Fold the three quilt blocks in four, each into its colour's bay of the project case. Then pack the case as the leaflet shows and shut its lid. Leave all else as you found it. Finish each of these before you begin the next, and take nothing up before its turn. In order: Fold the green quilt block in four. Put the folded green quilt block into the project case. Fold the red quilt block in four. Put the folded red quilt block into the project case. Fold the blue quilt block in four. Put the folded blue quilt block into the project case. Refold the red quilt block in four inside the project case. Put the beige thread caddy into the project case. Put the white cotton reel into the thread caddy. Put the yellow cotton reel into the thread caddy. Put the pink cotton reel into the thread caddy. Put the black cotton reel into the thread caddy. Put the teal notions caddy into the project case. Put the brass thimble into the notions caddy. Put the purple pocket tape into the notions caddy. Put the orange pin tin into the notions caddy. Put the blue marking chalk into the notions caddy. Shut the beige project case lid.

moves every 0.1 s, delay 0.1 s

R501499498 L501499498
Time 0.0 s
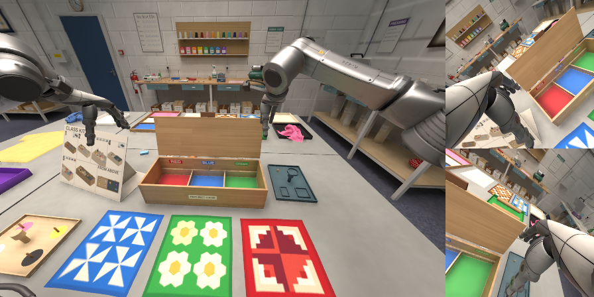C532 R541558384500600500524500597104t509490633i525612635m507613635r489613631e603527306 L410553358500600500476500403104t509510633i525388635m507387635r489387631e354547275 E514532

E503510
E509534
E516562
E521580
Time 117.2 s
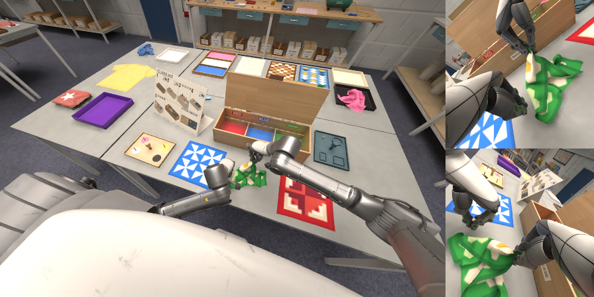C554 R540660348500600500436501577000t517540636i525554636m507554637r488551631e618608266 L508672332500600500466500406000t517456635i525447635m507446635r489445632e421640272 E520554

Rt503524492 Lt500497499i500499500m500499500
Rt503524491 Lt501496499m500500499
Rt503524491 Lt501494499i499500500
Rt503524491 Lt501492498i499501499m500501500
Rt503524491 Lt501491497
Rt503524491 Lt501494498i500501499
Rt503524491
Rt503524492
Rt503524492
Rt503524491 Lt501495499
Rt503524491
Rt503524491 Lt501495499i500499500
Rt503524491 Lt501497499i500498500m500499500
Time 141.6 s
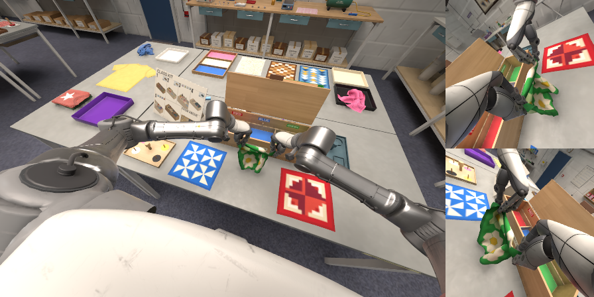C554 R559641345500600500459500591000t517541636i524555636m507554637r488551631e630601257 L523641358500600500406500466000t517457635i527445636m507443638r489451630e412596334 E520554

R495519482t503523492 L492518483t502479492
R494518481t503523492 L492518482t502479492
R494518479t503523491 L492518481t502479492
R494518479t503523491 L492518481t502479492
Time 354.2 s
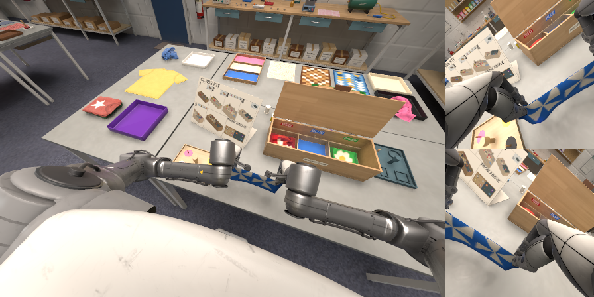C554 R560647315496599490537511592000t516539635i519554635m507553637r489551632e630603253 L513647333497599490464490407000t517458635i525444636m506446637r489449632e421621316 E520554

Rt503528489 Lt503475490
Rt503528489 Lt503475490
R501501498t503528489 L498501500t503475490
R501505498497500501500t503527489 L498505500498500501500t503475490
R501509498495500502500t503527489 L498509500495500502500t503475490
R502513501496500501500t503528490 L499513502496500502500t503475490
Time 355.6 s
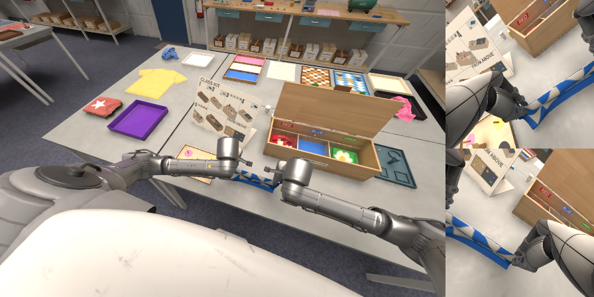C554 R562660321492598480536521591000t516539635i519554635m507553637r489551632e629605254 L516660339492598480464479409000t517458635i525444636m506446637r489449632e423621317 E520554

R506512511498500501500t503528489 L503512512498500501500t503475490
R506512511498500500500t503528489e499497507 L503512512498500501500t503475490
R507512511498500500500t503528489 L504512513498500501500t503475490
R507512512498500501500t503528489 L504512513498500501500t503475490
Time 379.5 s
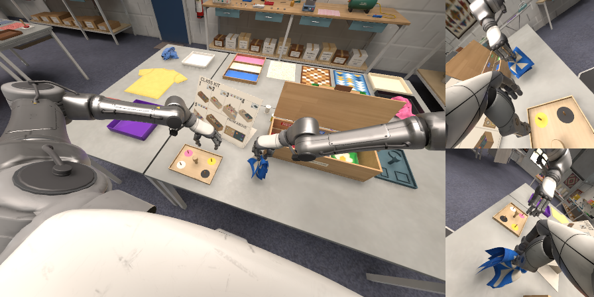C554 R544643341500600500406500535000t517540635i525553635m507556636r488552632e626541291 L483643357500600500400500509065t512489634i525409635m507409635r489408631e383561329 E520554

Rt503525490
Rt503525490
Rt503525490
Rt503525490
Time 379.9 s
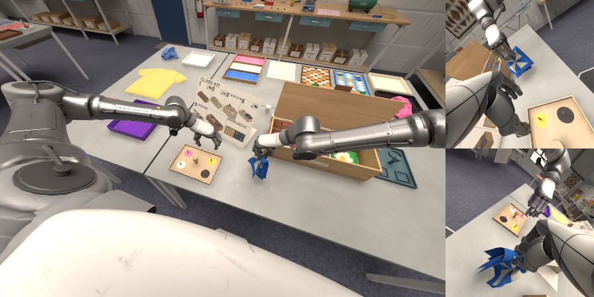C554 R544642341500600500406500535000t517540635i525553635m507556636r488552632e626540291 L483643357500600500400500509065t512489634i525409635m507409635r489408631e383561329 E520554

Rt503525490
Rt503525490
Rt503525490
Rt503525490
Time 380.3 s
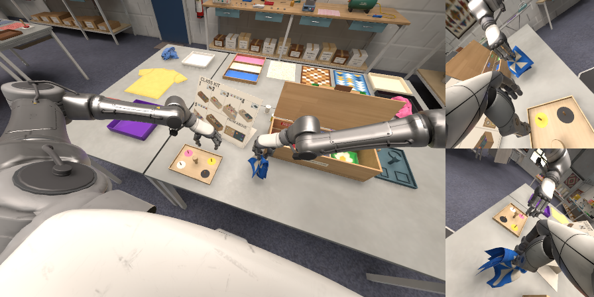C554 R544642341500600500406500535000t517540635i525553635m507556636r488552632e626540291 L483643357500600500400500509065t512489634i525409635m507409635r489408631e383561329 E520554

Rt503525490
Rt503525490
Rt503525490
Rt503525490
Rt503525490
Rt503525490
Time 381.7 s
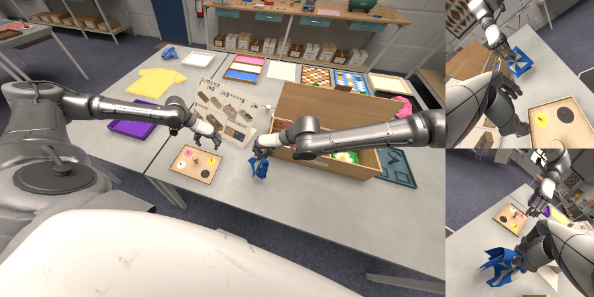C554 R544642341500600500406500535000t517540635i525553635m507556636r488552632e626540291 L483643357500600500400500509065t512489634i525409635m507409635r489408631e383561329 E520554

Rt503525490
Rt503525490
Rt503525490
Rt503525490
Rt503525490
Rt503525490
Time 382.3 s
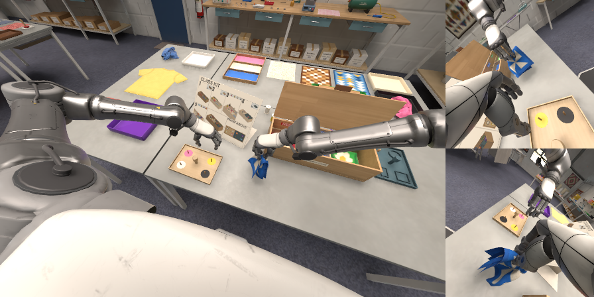C554 R544642341500600500406500535000t517540635i525553635m507556636r488552632e626540291 L483643357500600500400500509065t512489634i525409635m507409635r489408631e383561329 E520554

Rt503525490
Rt503525490
Rt503525490
Rt503525490
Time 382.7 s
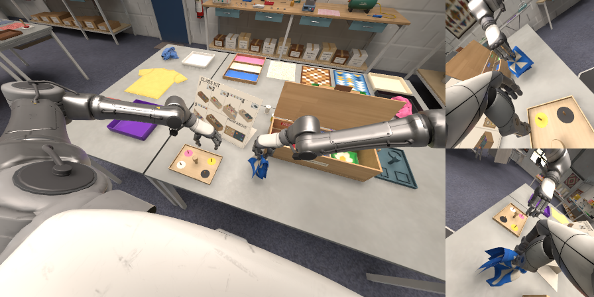C554 R544642341500600500406500535000t517540635i525553635m507556636r488552632e626540291 L483643357500600500400500509065t512489634i525409635m507409635r489408631e383561329 E520554

Rt503525490
Rt503525490
Rt503525490
Rt503525490
Rt503525490
Rt503525490
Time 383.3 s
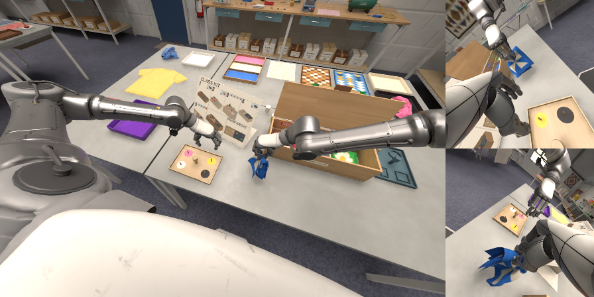C554 R544642341500600500406500535000t517540635i525553635m507556636r488552632e626540291 L483643357500600500400500509065t512489634i525409635m507409635r489408631e383561329 E520554

Rt503525490 B505499500
Rt503525490 B515497499
R501500499t503525490 B526495499
Rt503525490 B532493499
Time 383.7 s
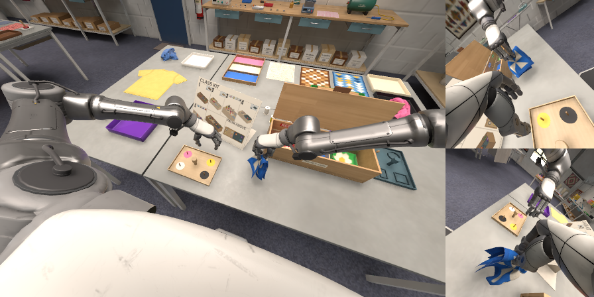C554 R545641342500600501406500535000t517540635i525553635m507556636r488552632e626540292 L484643358501600501400500509065t512489634i525409635m507409635r489408631e384561330 E520554

Rt503525490 B531493499
Rt503525490 B524495499
Rt503525490
Rt503525490
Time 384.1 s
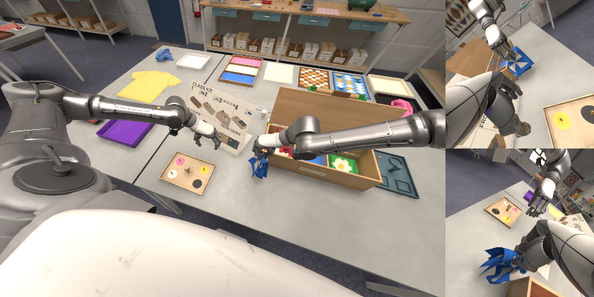C555 R543642340500600500406500535000t517540635i525553635m507556636r488552632e624540288 L482643356500600500400500509065t512489634i525409635m507409635r489408631e381561326 E520554

Rt503525490
Rt503525490
Rt503525490
Rt503525490
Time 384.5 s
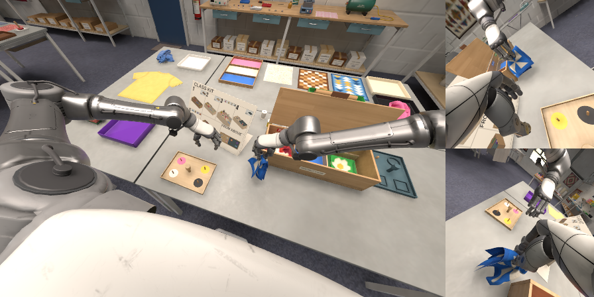C554 R544641341500600501406500535000t517540635i525553635m507556636r488552632e627540292 L483643358500600501400500509065t512489634i525409635m507409635r489408631e384561330 E520554

Rt503525490
Rt503525490
Rt503525490
Rt503525490
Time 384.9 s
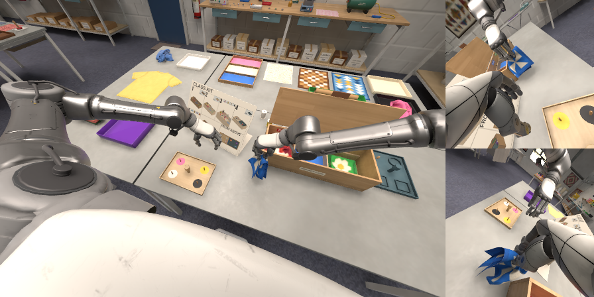C554 R544642341500600500406500535000t517540635i525553635m507556636r488552632e626540290 L483643357500600500400500509065t512489634i525409635m507409635r489408631e383561328 E520554

Rt503525490
Rt503525490
Rt503525490
Rt503525490
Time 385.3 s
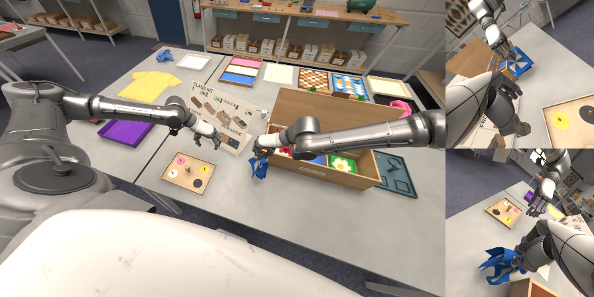C554 R544642341500600500406500535000t517540635i525553635m507556636r488552632e626540291 L483643357500600500400500509065t512489634i525409635m507409635r489408631e383561329 E520554

Rt503525490
Rt503525490
Rt503525490
Rt503525490
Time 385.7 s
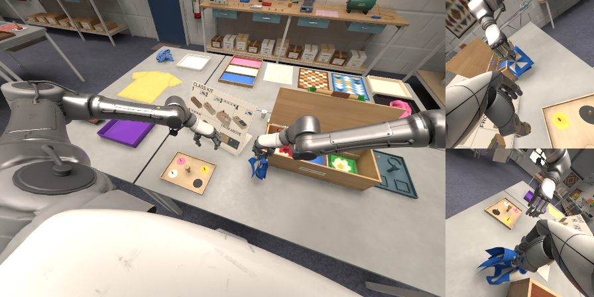C554 R544642341500600500406500535000t517540635i525553635m507556636r488552632e626540291 L483643357500600500400500509065t512489634i525409635m507409635r489408631e383561329 E520554

R501498498t503525490
R503489497500500499500t503525490
R507480496499500498500t503525490
R511472495499500496500t503525490
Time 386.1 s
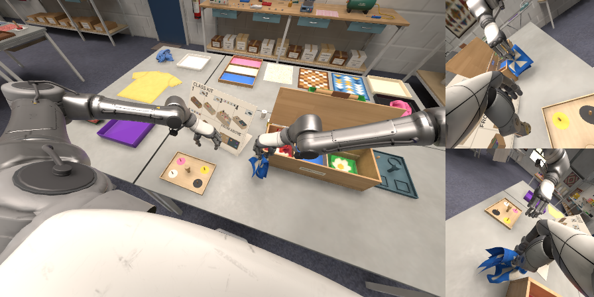C554 R545639340501600500406501535000t517540635i525553635m507556636r488552632e626538290 L483643357500600500400500509065t512489634i525409635m507409635r489408631e383561329 E520554

R514469494499500495500t503525490
R517473495498500495500t503525490
R520478496498499496500t503525490
R524483496498499496500t503525490
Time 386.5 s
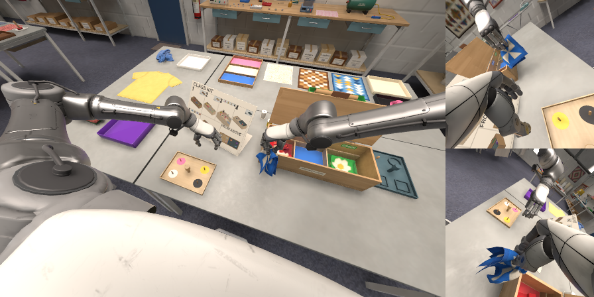C554 R552627339507600498407507535000t517540635i525553635m507556636r488552632e626523288 L483643357500600500400500509065t512489634i525409635m507409635r489408631e383561329 E520554

R528487497498499496500t503525490
R532489499498499496500t503525490
R535490502498500496500t503525490e511499487
R537492504498500496500t503525490e510500488
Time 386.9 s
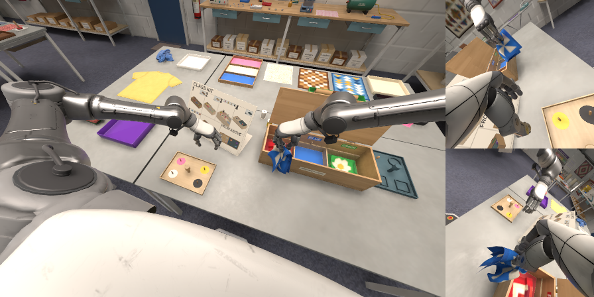C554 R564622339512599496407513533000t517540635i525553635m507556636r488552632e629517282 L483643357500600500400500509065t512489634i525409635m507409635r489408631e383561329 E520554

R537493505498499496500t503525490
R537495506499499496500t503525490
R537497506499500496500t503525490
R536498507498500496500t503525490
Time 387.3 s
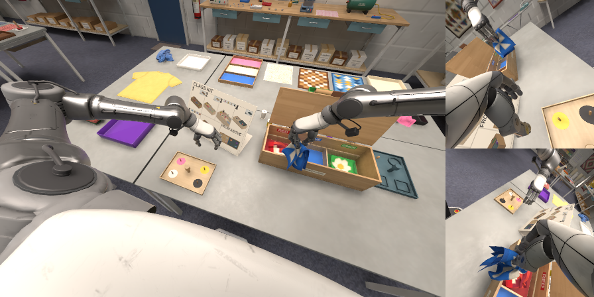C554 R580620342517598494407518532000t517540635i525553635m507556636r488552632e634518276 L483643357500600500400500509065t512489634i525409635m507409635r489408631e383561329 E520554

R535500508498500495500t503525490e502506500
R534500510499500495500t503525490e500505502
R535500511499500495500t503525490e500507503
R535500512499500496500t503525490e499508505
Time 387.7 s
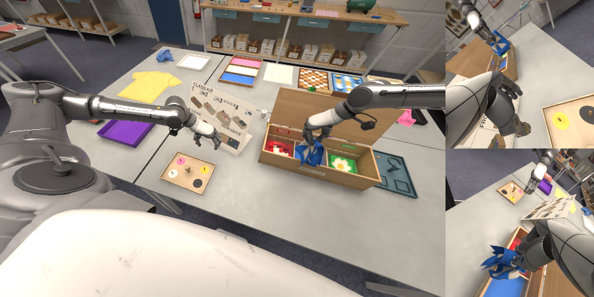C554 R596620346523597492409525532000t517540635i525554636m507556636r488552632e636520274 L483643357500600500400500509065t512489634i525409635m507409635r489408631e383561329 E520554

R535500513499500496500t503525490
R533501513499500495500t503525490
R532501513499500495500t503525490
R530502512498500495500t503525490
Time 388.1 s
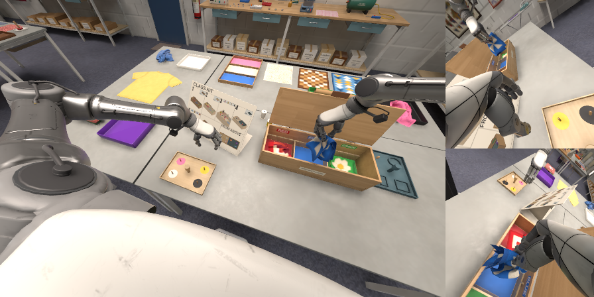C554 R611620352529595490410531531000t517540635i525554636m507556636r488552632e636524275 L483643357500600500400500509065t512489634i525409635m507409635r489408631e383561329 E520554

R528503512499500495500t503525490
R526509512499500494500t503525490
R523516511498499493500t503525490e487515520
R519524509498499492500t503525490e485517522
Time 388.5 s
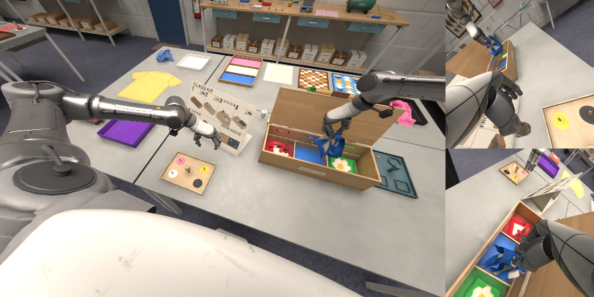C554 R623623358536593488413538531000t517540635i525554636m507556636r488552632e634529279 L483643357500600500400500509065t512489634i525409635m507409635r489408631e383561329 E520554

R515530506498499492500t503525490e486522521
R512533500498500492500t503525490e489523516
R509534497499500493500t503525490e491522512
R508534495499499494500t503525490e491523512
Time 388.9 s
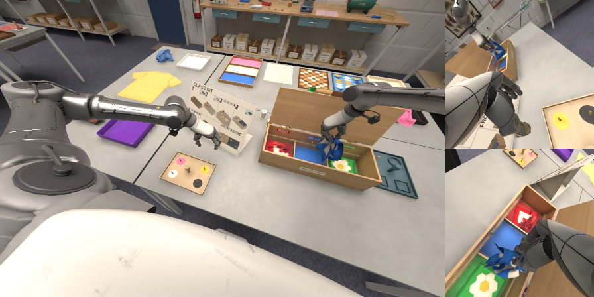C554 R630636359545588484417548528000t517540635i525554636m507556636r488552632e629536286 L483643357500600500400500509065t512489634i525409635m507409635r489408631e383561328 E520554

R507533495499499495500t503525490e491524512
R506528496499500496500t503525490
R505520498500500497500t503525490
R503510498t503525490
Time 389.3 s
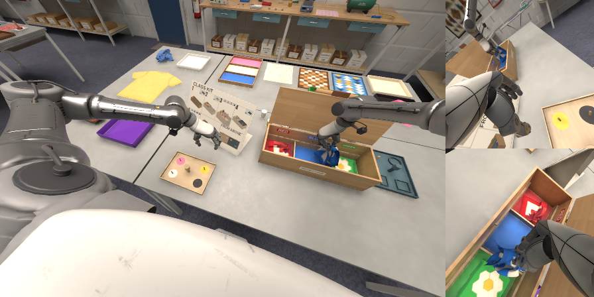C554 R633649358551584482420554527000t517540635i525554636m507556636r488552632e626544290 L483643357500600500400500509065t512489634i525409635m507409635r489408631e383561329 E520554

Rt503525490
Rt503525490
Rt503525490
Rt503525490
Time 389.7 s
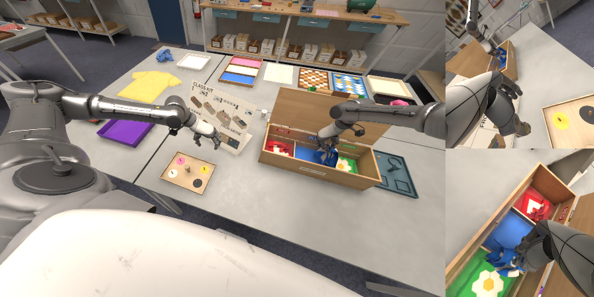C554 R634651358552584483421554527000t517540635i525554636m507556636r488552632e626546290 L483642357500600500400500509065t512489634i525409635m507409635r489408631e383561329 E520554

Rt503525490
Rt503525490
Rt503525490
Rt503525490
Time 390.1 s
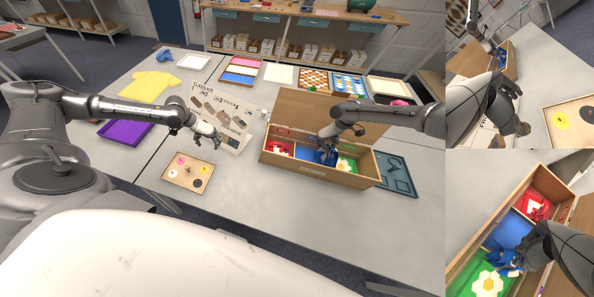C554 R634651358552584483420554527000t517540635i525554636m507556636r488552632e626546290 L483643357500600500400500509065t512489634i525409635m507409635r489408631e383561329 E520554

Rt503525490
Rt503525490
Rt503525490
Rt503525490
Rt503525490
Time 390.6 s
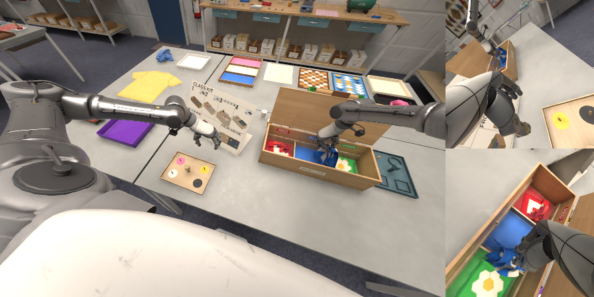C554 R634651358552584483420554527000t517540635i525554636m507556636r488552632e626546290 L483643357500600500400500509065t512489634i525409635m507409635r489408631e383561329 E520554

Rt503525490
Rt503525490
Rt503525490
Rt503525490
Rt503525490
Rt503525490
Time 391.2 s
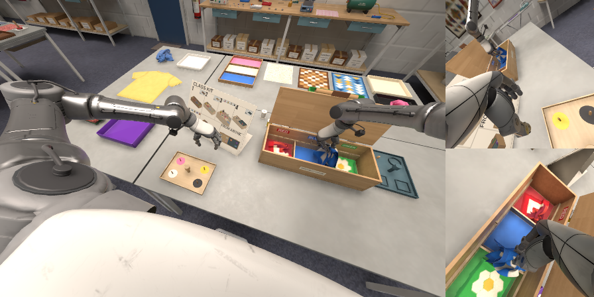C554 R634651358552584483420554527000t517540635i525554636m507556636r488552632e626546290 L483643357500600500400500509065t512489634i525409635m507409635r489408631e383561329 E520554

Rt503525490
Rt503525490
Rt503525490
Rt503525490
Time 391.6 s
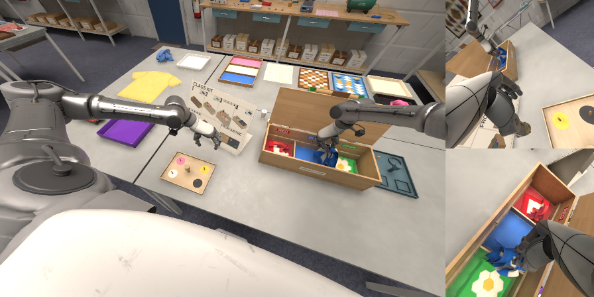C554 R634651358552584483420554527000t517540635i525554636m507556636r488552632e626546290 L483643357500600500400500509065t512489634i525409635m507409635r489408631e383561329 E520554

Rt503525490
Rt503525490
Rt503525490
Rt503525490
Rt503525490
Rt503525490
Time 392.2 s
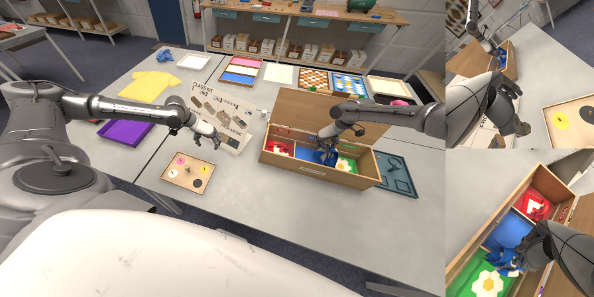C554 R634651358552584483420554527000t517540635i525554636m507556636r488552632e626546290 L483643357500600500400500509065t512489634i525409635m507409635r489408631e383561329 E520554

Rt503525490
Rt503525490
Rt503525490
Rt503525490
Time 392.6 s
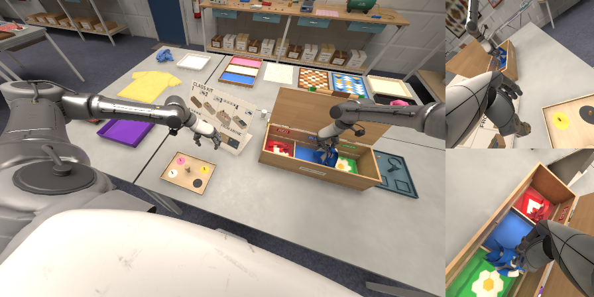C554 R634651358552584483420554527000t517540635i525554636m507556636r488552632e626546290 L483643357500600500400500509065t512489634i525409635m507409635r489408631e383561329 E520554

Rt503525490
Rt503525490
Rt503525490
Rt503525490
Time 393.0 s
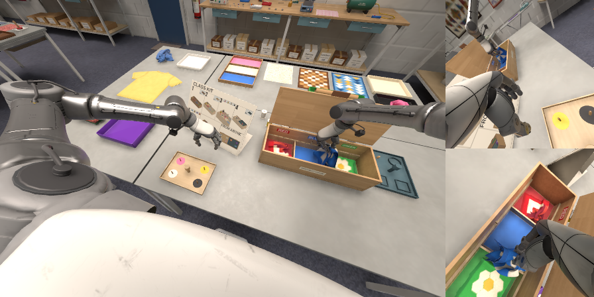C554 R634651358552584483420554527000t517540635i525554636m507556636r488552632e626546290 L483643357500600500400500509065t512489634i525409635m507409635r489408631e383561329 E520554

Rt503525490
Rt503525490
Rt503525490
Rt503525490
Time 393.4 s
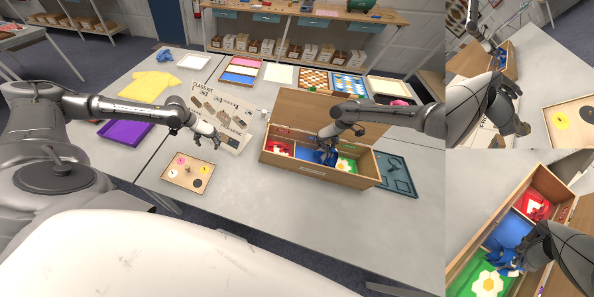C554 R634651358552584483420554527000t517540635i525554636m507556636r488552632e626546290 L483643357500600500400500509065t512489634i525409635m507409635r489408631e383561329 E520554

Rt503525490
Rt503525490
Rt503525490
Rt503525490
